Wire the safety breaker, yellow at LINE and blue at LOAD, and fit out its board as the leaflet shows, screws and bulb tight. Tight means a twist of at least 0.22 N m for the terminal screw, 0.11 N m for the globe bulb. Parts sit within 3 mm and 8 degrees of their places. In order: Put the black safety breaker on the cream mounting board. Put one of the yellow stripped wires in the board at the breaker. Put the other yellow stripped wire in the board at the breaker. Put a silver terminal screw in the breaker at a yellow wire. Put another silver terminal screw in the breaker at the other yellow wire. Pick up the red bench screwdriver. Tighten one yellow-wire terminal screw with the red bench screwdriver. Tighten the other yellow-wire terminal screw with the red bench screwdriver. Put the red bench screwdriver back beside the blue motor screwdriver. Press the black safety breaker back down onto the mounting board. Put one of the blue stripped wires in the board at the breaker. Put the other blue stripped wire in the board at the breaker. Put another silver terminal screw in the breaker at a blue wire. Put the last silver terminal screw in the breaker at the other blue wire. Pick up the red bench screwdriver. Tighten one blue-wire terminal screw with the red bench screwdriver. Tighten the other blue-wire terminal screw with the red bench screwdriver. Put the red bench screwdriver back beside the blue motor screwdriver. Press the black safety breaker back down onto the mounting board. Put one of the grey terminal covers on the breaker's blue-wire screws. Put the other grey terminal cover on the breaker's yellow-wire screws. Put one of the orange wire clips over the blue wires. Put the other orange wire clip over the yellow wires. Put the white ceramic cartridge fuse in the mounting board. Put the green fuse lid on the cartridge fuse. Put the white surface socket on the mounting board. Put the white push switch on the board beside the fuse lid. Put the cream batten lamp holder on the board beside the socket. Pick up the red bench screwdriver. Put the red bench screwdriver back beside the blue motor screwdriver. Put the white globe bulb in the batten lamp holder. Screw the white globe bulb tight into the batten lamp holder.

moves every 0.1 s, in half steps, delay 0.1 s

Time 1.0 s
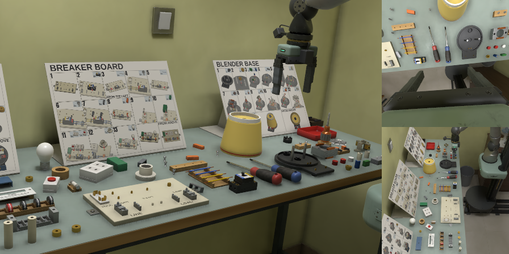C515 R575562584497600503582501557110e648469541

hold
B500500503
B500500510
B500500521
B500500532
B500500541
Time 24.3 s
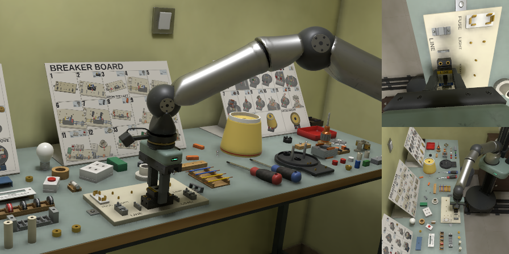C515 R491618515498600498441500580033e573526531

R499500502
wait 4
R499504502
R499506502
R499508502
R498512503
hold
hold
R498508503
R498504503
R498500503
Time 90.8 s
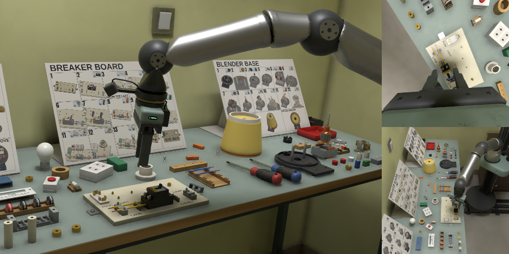C515 R480592510489599499476498597039e573516521

R500466500e498466499
R500466500e498466499
R500466500e497466500
R500472500e497468500
Re497478500
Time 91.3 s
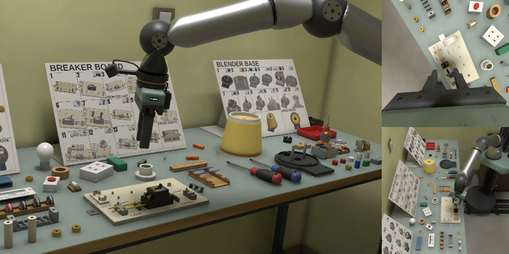C515 R480583510489599499476498597039e573507521

hold
hold
hold
hold
R519500517503484500505
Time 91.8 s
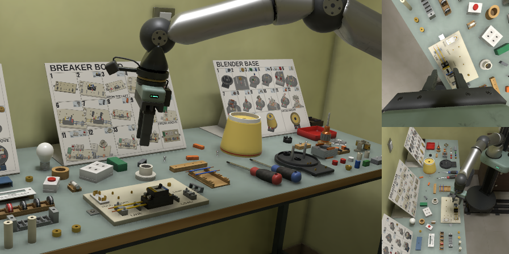C515 R480582510489599499476498597039e573504521

R538502536506470499500
R544500544507466500500
R544500544507466500497
R544500544508466499500
R545498547507466498500
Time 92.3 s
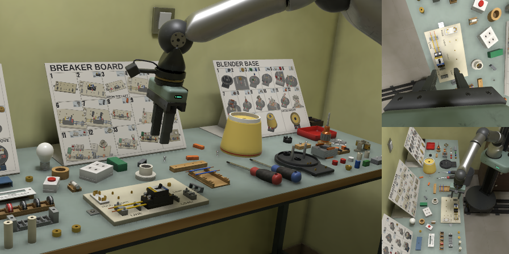C515 R491583520489599502451493587041e579493528

R542502547507466498500
R542502550507466500500
R543504546507466500500
R541504545508466499500
R541502545507466498500
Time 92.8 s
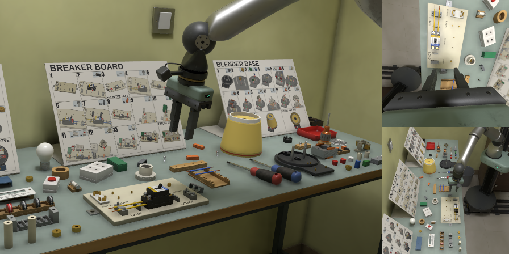C515 R502583532488599504427488568041e587483536

R541502545507466500500
R539504541512470501500
R536508535516472499500
R534510531518472499500
R534510531517474501500
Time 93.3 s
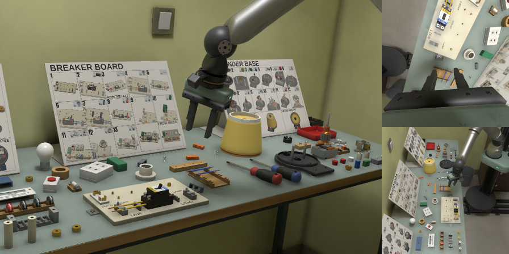C515 R514585544486598512409482538041e594476540

R531510532519474502500
R533510533519474502500
R533510533517474501500
R530510536518472499500
R529510535520472500500
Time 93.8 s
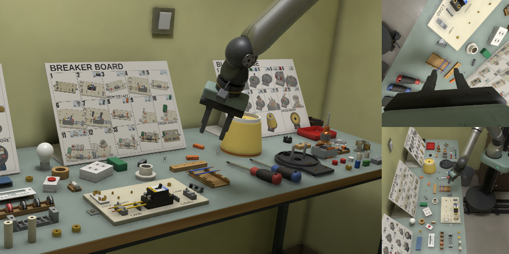C515 R522588552480595523404477513041e599471538

R531510532519474502500
R533510533519474502500
R533510533517474501500
R531510532517474501500
R531508532519474502500e496494456
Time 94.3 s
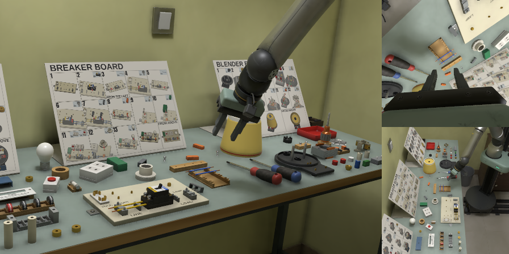C515 R532591563471590534405477481041e601467532

R526506528517474501500
R525508527516476499500e501498498
R530512526519482502500
R534516524526486505500
R533520520530486508500
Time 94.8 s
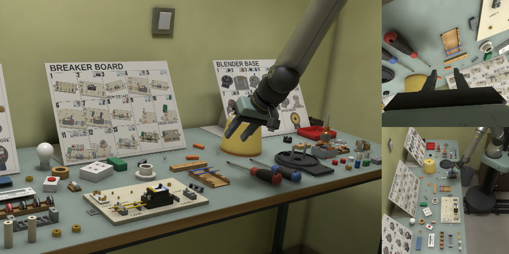C515 R541594571462582542411481458041e601467529

R531522519531486509500
R534522518532488507500
R535520517532488507500
R534520518532488507500
R536522522532488507500
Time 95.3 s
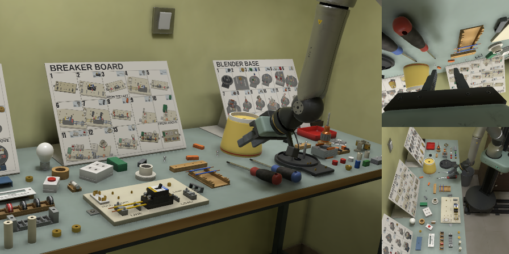C515 R549600575452566558418489444041e594474536

R535522520532488507500
R537520518531490509500e443574492
R534518508530492510500
R530520490528496516500
R529520482527500521500
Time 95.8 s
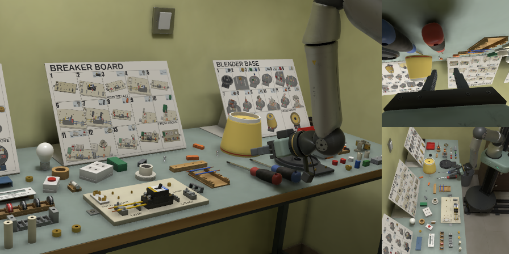C515 R559606580440541569425501434041e580492535

R527520478524500521500
R527518478524500521500e458610463
R529516479526502522500e464612445
R522512481519500517500e478588450
R512506491510500507500
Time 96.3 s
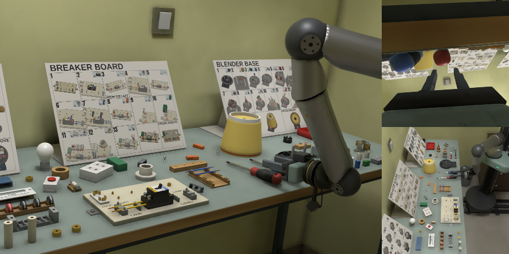C515 R567611574435512575425502434041e567521526

hold
hold
hold
R500504500
R501510498e499512492
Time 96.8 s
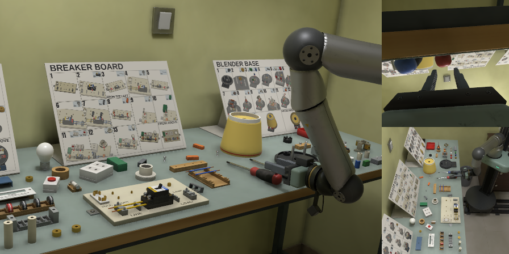C515 R568612573435509575425502434041e566527523

R503512500499500502500
R503510500e498514486
R500510500
R500512497e498514486
R501512498
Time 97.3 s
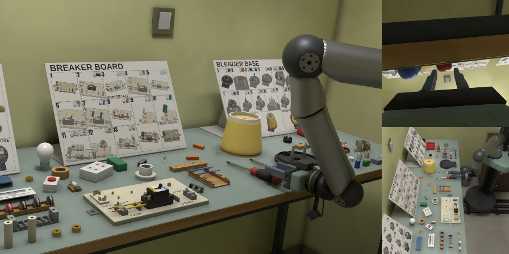C515 R568615573435509575425501434041e566530520

R501510498e498514486
R501510498
R501512498e500514487
R501512498
R501510498e501512483
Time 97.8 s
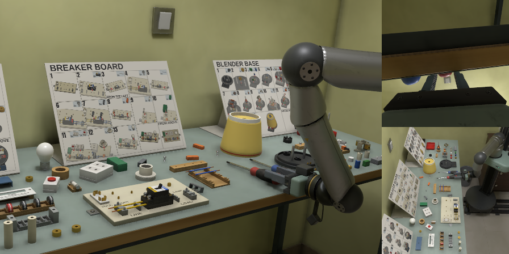C515 R569618573435509575425501434041e566534517

R501510498e501514478
R501510498e500514477
R500510500e501514476
R500512500e503516477
R500512500e503516477
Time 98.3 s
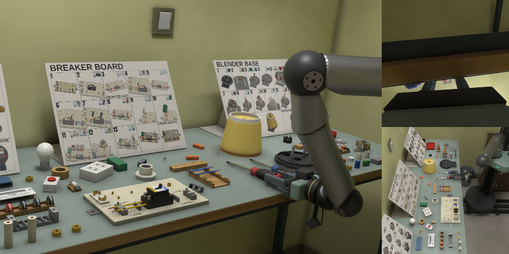C515 R569621572434509575425501434041e566538511

R502506501
hold
hold
hold
R498500499500500500496
R497500498500500500460
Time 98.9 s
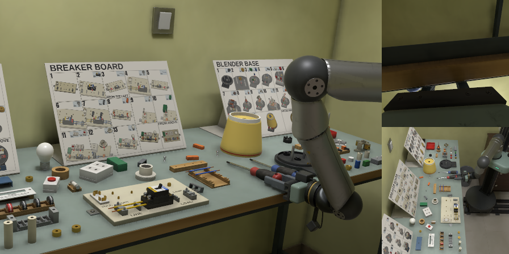C515 R569622572435509575425501434041e566540508

hold
hold
hold
R505500494
R510498490
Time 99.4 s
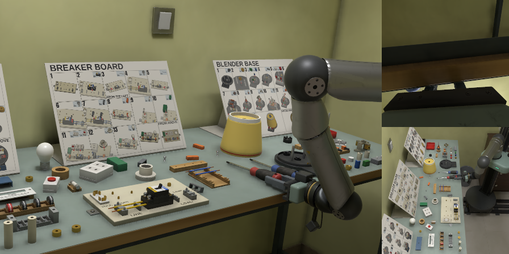C515 R569622572435509575425501434032e566540508

R511498489e502506484
R510498487e504508472
R511502486e505510471
R511502489e505512471
R511500489
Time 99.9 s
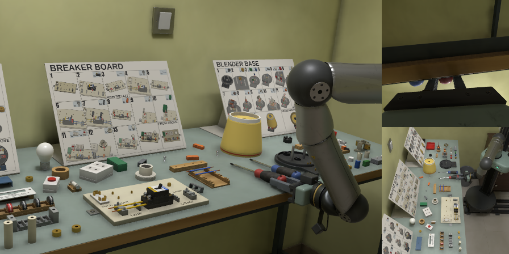C515 R572622568435509575425501434032e567541503

R511500489500500500514
R505500494500500500505
R501500498
R500500500
hold
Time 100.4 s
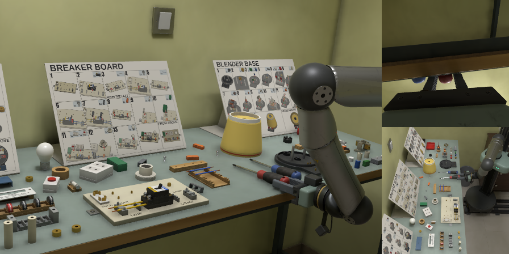C515 R573622567434509575425501434037e567543500

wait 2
R498500503
R492500507
R491500508
R491502508
R493502510
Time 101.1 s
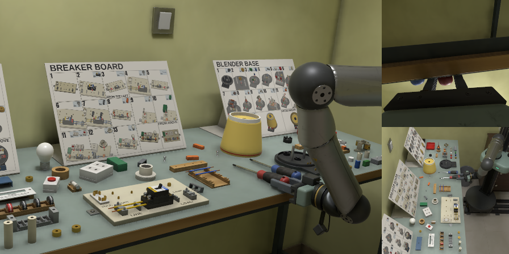C515 R572622568434509575425501434037e567542501

R493500510
R493500510
R492500507
R492500507
R494500508
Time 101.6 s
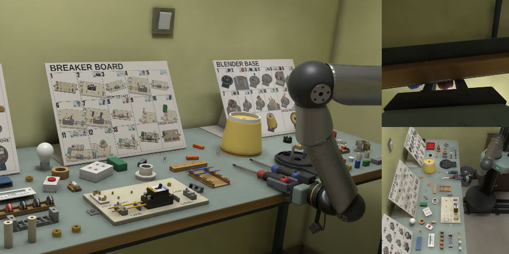C515 R570622570434509575425501434037e567542502

R493502510
hold
hold
hold
R500498500500500500463
hold
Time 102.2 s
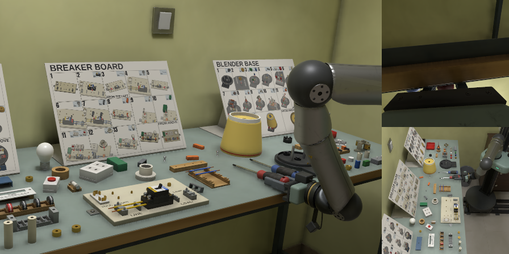C515 R569623572435509575425501434037e567542503

hold
hold
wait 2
R498478503
R494456508
R494448508
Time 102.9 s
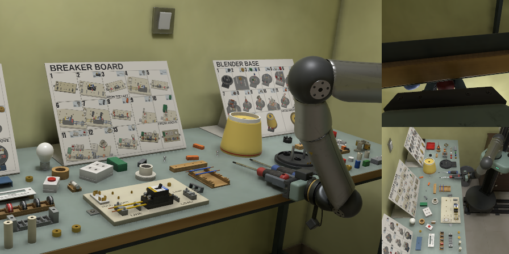C515 R568619572435509575425501434033e567540503

R491448505499502502500
R476448502496504499500
R458448498491506495500
R451450498488506496500
R451452498486506495500
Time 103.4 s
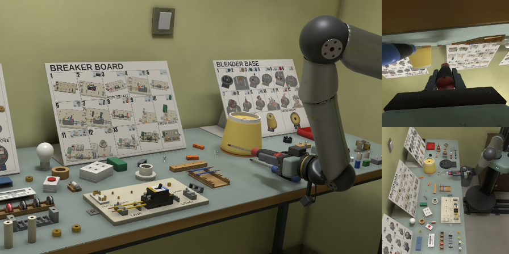C515 R562606573437513576423500436033e570519502

R452454496488506493500
R452454493486506495500
R453462486480510500500
R454468477475514503500
R454472472474516505500
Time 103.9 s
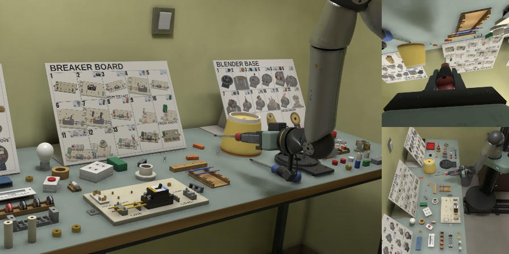C515 R548593571444528578418492444032e581492505

R453472469472516504500
R452472471472516504500
R451474472474514505500
R451472472472514506500
R454470472471516505500
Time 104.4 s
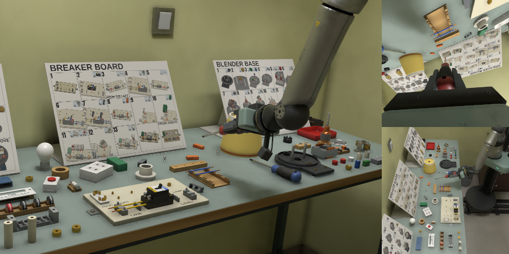C515 R536586563453545576411478459032e592477507

R455470470472516504500
R455472470474516505500
R461476472474518505500
R468482476474522505500
R471486475475524506500
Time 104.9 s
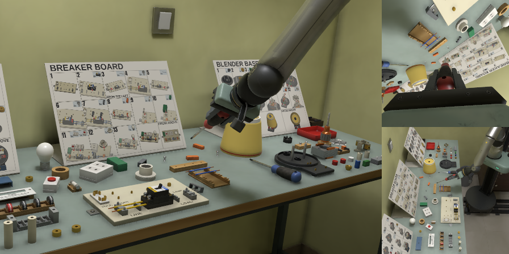C515 R523578554464564568408465485032e598471511

R474488475476526505500
R475486473476526505500
R474484475475524506500
R474484475474524505500
R474484472474524505500
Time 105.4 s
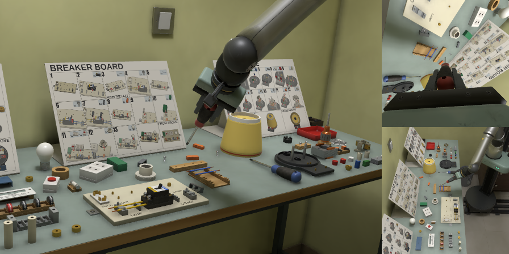C515 R515574547476578558410460516032e598471515

R474484472476524505500
R474484475476526505500
R472486474474526505500
R471486472475524506500
R472490468478524503500
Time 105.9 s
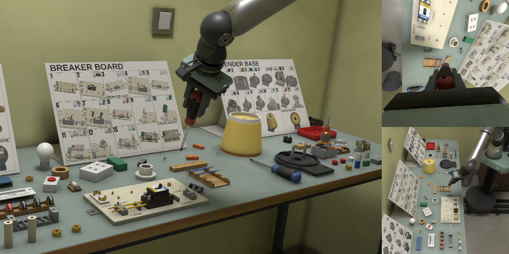C515 R507570539485590542419464547032e595474521

R472496464480526500500
R473498459480526500500
R473498459482524501500
R473498459482524501500
R470498457480526500500
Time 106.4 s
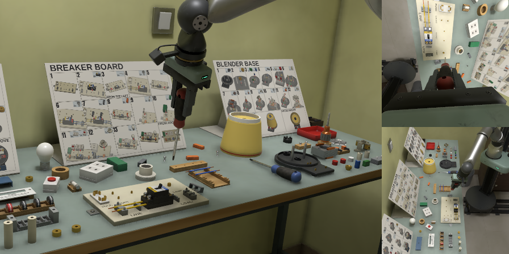C515 R500568529492596526434475571032e588481522

R472496458480526500500
R473498459482524501500
R472498458480524503500
R470498457479526501500
R472498458480526500500
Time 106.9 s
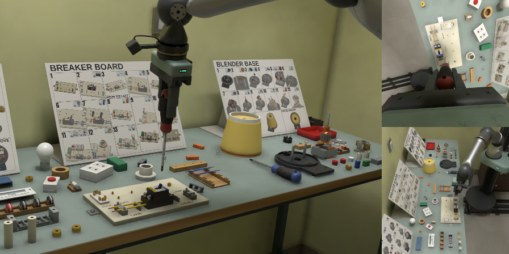C515 R493567518496599511451489586032e581490522

R473502459483524499500
R480524470489514501500
R489546484
R496534495
R498510499500500500500
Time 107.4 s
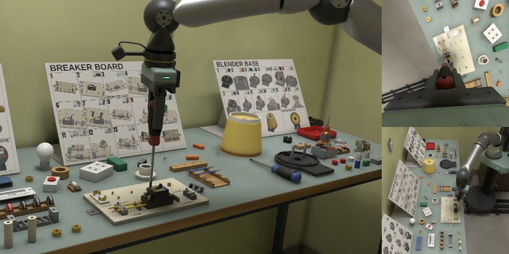C515 R486573509497600499466500594032e576500521

hold
hold
R498506499
R500510497500502500500
R500512497
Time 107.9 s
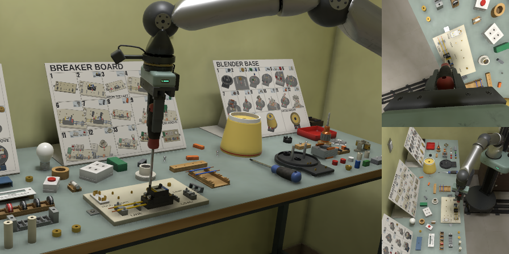C515 R486574509497600499466500594032e575501520

R500510500
R500506500498500499500
R500502500
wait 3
R500498503
hold
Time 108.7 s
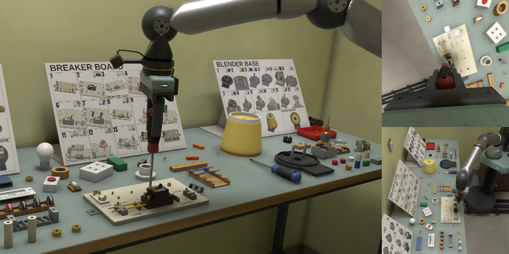C515 R486577509497600498467501594032e574502521

hold
hold
hold
hold
hold
hold
hold
hold
R500498500
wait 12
R500500500
R500502500
R500504500
R500504500
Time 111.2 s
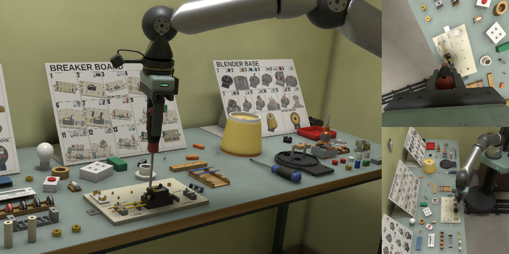C515 R486577509497600498467501594032e575502521

R500504500
R500504500
R500504500
hold
R500504500
hold
hold
R500500500
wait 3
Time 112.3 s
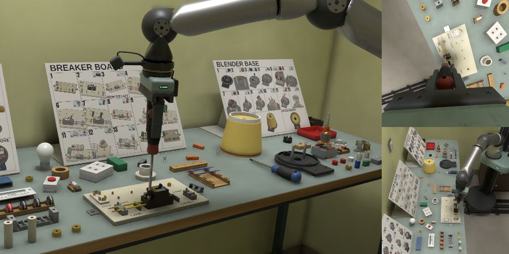C515 R486577509497600498467501594032e574502521

hold
hold
R500502500
R500504500
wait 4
R502504501
hold
hold
R500506500
R498504499
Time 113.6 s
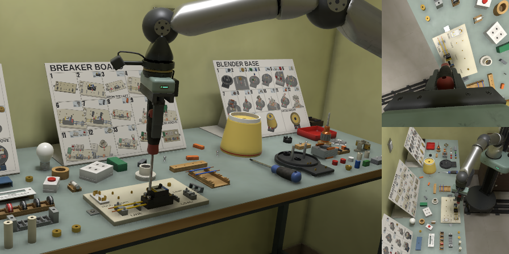C515 R486577509497600498467501594032e575502521

hold
hold
hold
hold
R498506499
hold
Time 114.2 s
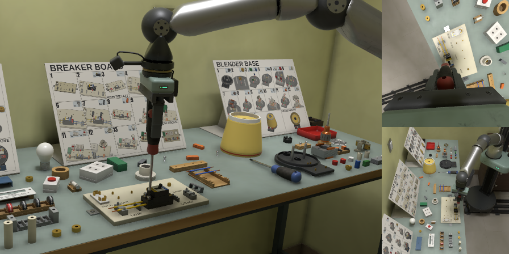C515 R486577509497600498467501594032e574502521

R500504500
hold
hold
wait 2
R501504498
hold
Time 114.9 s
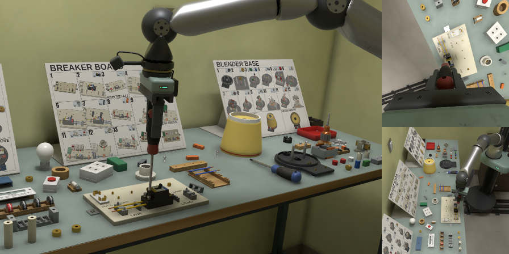C515 R486577509497600498467501594032e574502521

hold
R500506500
hold
R499504502
hold
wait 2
